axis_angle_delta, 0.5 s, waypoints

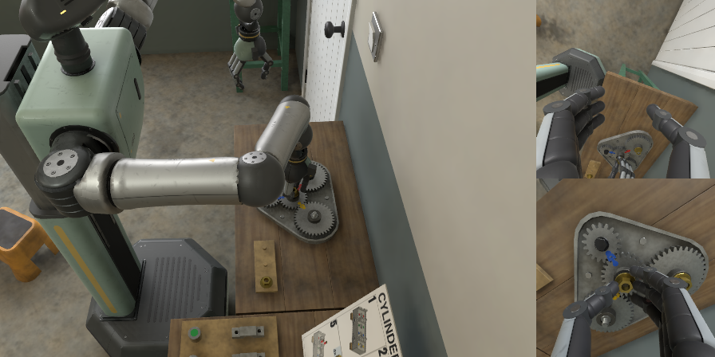R 514 2 64, 1 5 -100, 43 90 5, 18, tips 0 -18 145, 23 15 147, 0 17 147, -23 14 146. L 400 338 192, 0 0 -100, 95 31 0, 60, tips 0 40 145, 23 -38 147, 0 -38 147, -23 -38 147. Base. Camera 432 -778 1093, 1 62 -78, 100 -2 -1

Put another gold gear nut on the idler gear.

right position: -0.1 0.2 -0.1; rotation: 0.01 -0.01 -1.00 44.0; gripper: 0.2; thumb: 0.0 0.5 -0.2; index: 0.0 0.0 0.0; middle: 0.0 -0.3 -0.1; ring: 0.0 -0.1 0.0
left position: 0.0 0.0 0.0; rotation: -0.18 0.32 0.93 0.5; gripper: 5.9; thumb: 0.0 -0.1 0.0; index: 0.0 0.0 0.0; middle: 0.0 0.0 0.0; ring: 0.0 0.0 0.0
base: 0.0 0.0 0.0
